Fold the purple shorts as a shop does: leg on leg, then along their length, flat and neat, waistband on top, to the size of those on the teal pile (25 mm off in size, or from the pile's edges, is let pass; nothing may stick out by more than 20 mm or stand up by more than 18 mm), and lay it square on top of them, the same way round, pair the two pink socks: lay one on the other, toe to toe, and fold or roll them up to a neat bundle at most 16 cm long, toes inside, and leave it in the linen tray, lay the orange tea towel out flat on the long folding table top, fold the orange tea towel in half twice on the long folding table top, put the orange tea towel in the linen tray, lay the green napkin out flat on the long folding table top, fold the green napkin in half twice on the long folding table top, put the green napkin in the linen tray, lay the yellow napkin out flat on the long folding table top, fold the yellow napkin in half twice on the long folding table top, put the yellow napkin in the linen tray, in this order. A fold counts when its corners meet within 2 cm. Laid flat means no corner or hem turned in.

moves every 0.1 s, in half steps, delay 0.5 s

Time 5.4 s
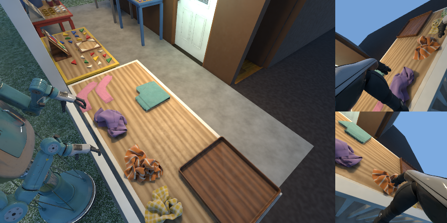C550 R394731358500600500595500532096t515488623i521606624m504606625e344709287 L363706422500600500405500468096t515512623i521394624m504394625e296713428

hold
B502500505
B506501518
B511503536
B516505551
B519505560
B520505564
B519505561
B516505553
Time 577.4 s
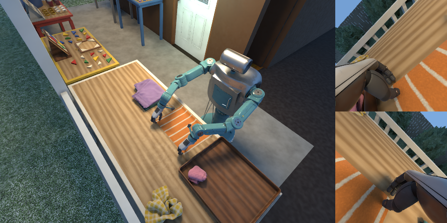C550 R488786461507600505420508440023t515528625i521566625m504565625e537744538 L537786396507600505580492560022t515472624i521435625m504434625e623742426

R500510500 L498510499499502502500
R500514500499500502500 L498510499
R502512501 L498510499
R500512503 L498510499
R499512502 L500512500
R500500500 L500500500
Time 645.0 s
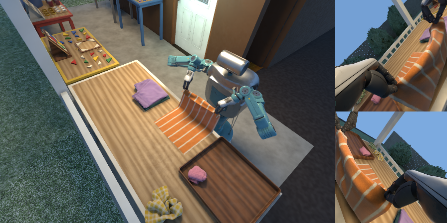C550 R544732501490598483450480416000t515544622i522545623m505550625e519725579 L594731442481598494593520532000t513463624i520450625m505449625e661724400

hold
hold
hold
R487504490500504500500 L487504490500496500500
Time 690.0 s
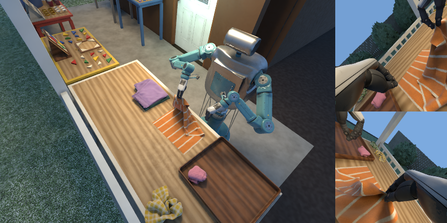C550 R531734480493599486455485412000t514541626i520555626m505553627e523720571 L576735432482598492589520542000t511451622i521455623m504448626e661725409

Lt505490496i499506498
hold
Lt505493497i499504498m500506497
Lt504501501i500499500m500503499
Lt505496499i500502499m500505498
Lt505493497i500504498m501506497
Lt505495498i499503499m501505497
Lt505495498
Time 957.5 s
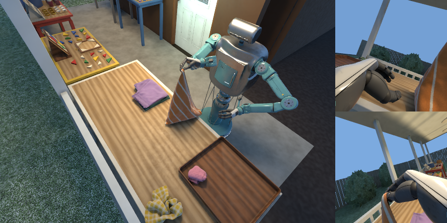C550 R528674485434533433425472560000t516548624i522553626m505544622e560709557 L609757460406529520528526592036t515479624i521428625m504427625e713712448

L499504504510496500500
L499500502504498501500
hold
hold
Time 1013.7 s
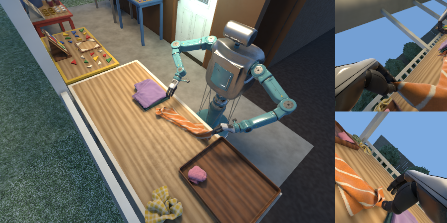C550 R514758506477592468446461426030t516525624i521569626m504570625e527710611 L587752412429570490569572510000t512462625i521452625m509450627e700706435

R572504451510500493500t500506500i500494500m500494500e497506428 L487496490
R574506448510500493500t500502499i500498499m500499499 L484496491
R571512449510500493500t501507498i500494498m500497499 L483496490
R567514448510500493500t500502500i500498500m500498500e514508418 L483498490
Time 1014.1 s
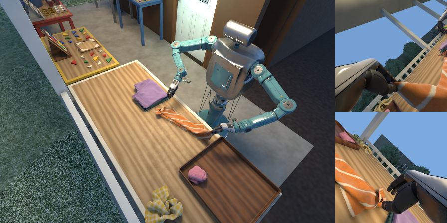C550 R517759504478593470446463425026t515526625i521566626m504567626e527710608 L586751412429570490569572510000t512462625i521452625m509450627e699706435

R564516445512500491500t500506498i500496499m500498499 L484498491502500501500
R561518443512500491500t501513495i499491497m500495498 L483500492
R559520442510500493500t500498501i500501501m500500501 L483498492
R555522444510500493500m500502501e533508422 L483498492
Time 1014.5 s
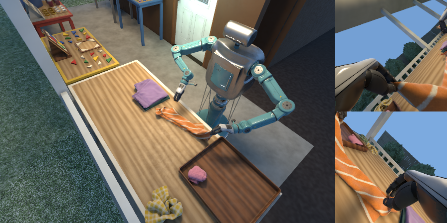C550 R532760494483596477444471422012t515534624i521560625m504561625e527713592 L583751410429570490569572510000t512462625i521452625m509450627e696708434

R552524444510500493500 L482498494
R548526443510500493500 L482498494
R545528441509500492500 L481500496
R541536443508500493500 L478502499
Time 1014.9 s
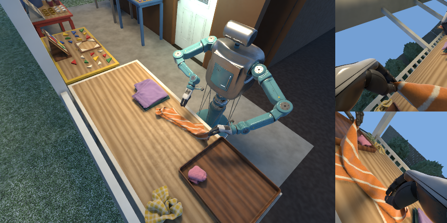C550 R545764482489598485442481421000t516542622i520555624m504557624e532715575 L579751408429569490569572510000t512462625i521452625m509450627e693709433

R538544443506500495500e553510440 L476504502
R533550442506500495500 L474504505
R528552443506498495500 L472504507
R522546454 L477504508
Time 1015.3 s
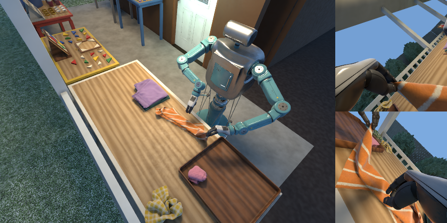C550 R556770470494600493441491420010t515535624i521559626m504560625e541717560 L575750407429569490569572510000t512462625i521452625m509450627e690710433

R514534468501500498500 L484504505
R506518485 L492502504
hold
R500500500500500500500
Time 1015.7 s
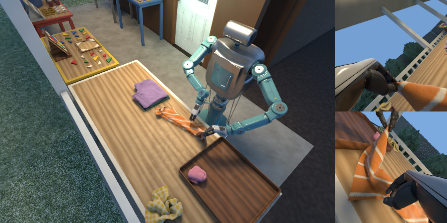C550 R563780458499600499441498419010t515535625i521559626m504560625e553720548 L570751408429569490569572510000t512462625i521452625m509450627e685712432

hold
L500500500
R498500499499500502500
R503506492492502507500
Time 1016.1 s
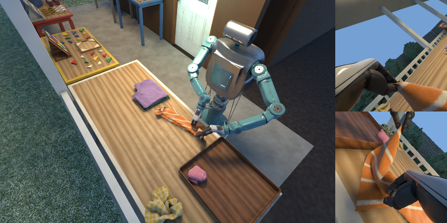C550 R565784454499600499441499419010t515535625i521559626m504560625e559721544 L568752409429569490569572510000t512462625i521452625m509450627e684714433

R509512484483506512500e520528503
R513514480477506518500
R512510481477506518500e526534505
R508506489484504511500
hold
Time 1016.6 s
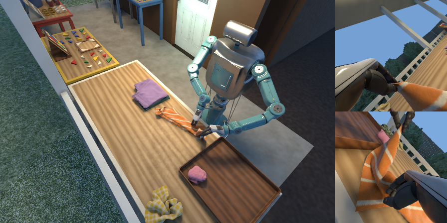C550 R565785454498600499441498419010t515535625i521559626m504560625e560722544 L568752409429569490569572510000t512462625i521452625m509450627e684714433

R500500500499500502500
R500500500
hold
hold
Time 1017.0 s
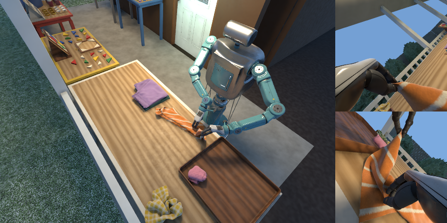C550 R567787450487598485439480423010t515534625i521559626m504560625e565728544 L568752409429569490569572510000t512462625i521452625m509450627e684714433

R498502499
hold
R500504500
hold
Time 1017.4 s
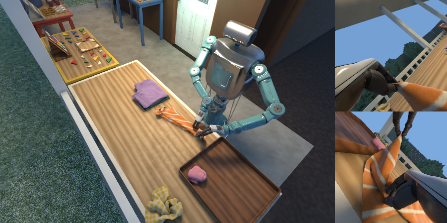C550 R567787450486598483439478424010t515534625i521559626m504560625e565728544 L568752409429569490569572510000t512462625i521452625m509450627e684714433

R500504500
hold
Rt500499500
hold
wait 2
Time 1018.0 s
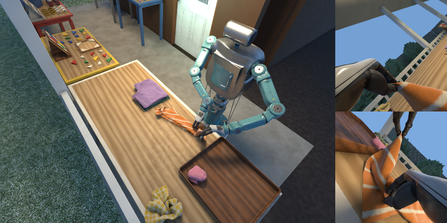C550 R567787449486598483439478424010t515535624i521559626m504560625e565728544 L568752409429569490569572510000t512462625i521452625m509450627e684714433

R502502501
R504502505
R508504509
R512504514
R514504515t500497500
R515506516t500497501
R514506518t500496501
R514506518
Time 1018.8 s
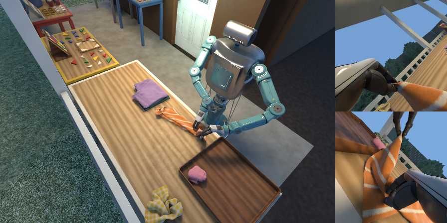C550 R568788450486598483439478424009t515536624i521559626m504560625e565729545 L568752409429569490569572510000t512462625i521452625m509450627e684714433

R514506518t500494502
R517508518
R516508519t500493502i500500499
R516508519t500492502
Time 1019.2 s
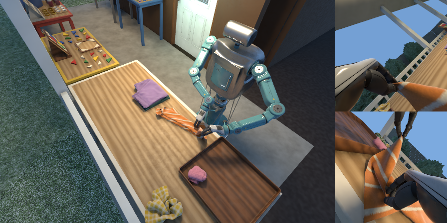C550 R570788453486598483439478424008t515537623i521559626m504560625e564730547 L568752409429569490569572510000t512462625i521452625m509450627e684714433

R514508518t499491502i500499499
R512508514t499490502
R507508510t499489502
hold
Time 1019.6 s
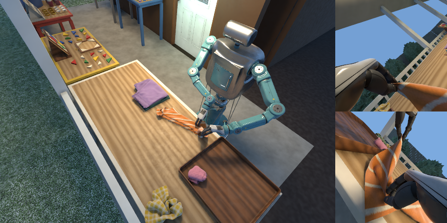C550 R574788457486598483439478424007t516538623i521560626m504560625e563732549 L568752409429569490569572510000t512462625i521452625m509450627e684714433

Rt499489502i500499500
Rt500497501m500499500
Rt501504499i500497499m500498499
R500500500500500500500t501509497i500494498m500496498
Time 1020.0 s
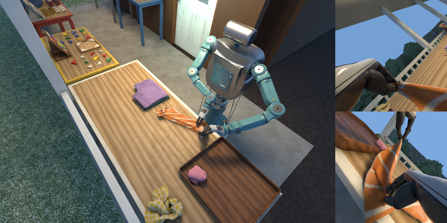C550 R576788459486598483439478424008t515537624i521559625m504560625e562733550 L568752409429569490569572510000t512462625i521452625m509450627e684714433

R500492500t501509498
R503484502t500505499e501506506
R514488508
R524498511t500499500i500499500m500500501e514518505
R524508505t499490503i500505502m500503502
R500500500i500506502
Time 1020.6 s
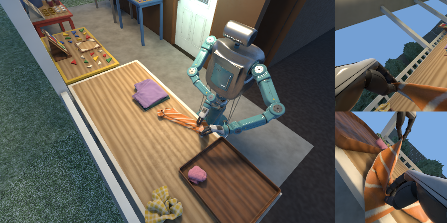C550 R576788460486598483439478424000t516542622i521556624m504557624e562733550 L568752409429569490569572510000t512462625i521452625m509450627e684714433

Rm500503501
hold
Ri500499500
hold
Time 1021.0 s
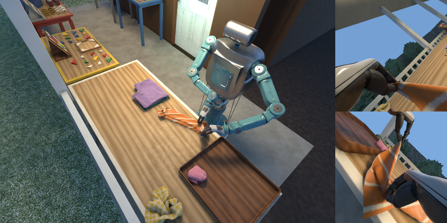C550 R579786461486598483439478424000t516543622i521556624m504556624e564736551 L568752409429569490569572510000t512462625i521452625m509450627e684714433

hold
hold
hold
R498490499t500498500i500501500m500502500 L500508513
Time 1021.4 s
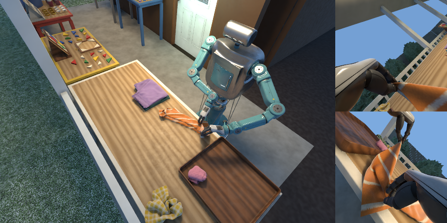C550 R579786461486598483439478424011t515534625i521560626m504560625e563736551 L568752409429569490569572510000t512462625i521452625m509450627e684714433

R496478499t500492500i500507500m500508500 L498514526
R495462504495502504500t500487500i500512500m500513500e484486501 L486516535
R498452513490506507500t500486500i500514500m500514500 L473514535498500499500
R499452524486508512500 L462510534
R501462536485510514500 L459506531
R500480543485514516500e500522520 L460502530
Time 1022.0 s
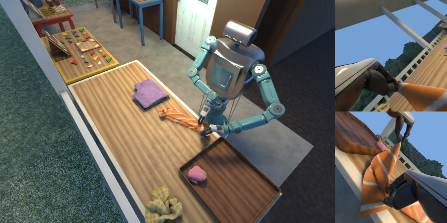C550 R578784461486598483439478424016t515532625i521562626m504562625e562735551 L568753411429569490569572510000t512462625i521452625m509450627e685716434

R501498548485520516500e516540525 L464502528
R502508554485522516500e529554534 L468500523
R502512557486522515500e535560544 L470500520
R500514550490518513500e531550541 L478500516
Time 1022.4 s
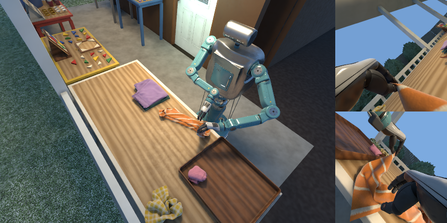C550 R578774465478594475437467430042t515519625i521576626m504576625e559734554 L561755419429570490569572510000t512462625i521452625m509450627e681727438

R498514539493512510500 L486500512
R500508520 L494500505
hold
hold
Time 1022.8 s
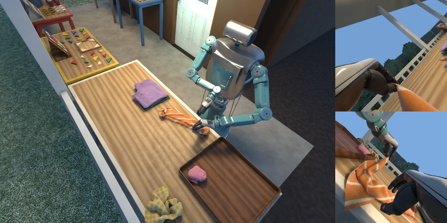C550 R577774476464588469433453443043t515518625i521576626m504576625e564744561 L554755424429570490569572510000t512462625i521452625m509450627e675736443

hold
B498503500
B492513500
B484527501
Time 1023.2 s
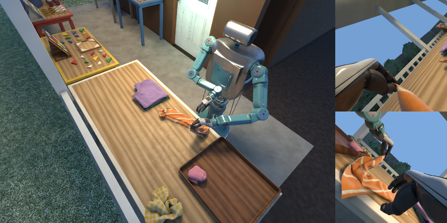C550 R577776481459585468432448449043t515518625i521576626m504576625e566748565 L552755425429570490569572510000t512462625i521452625m509450627e673738445

B477537501
B475540501
B478536501
R496502502500502500500 B485524501
B494509500
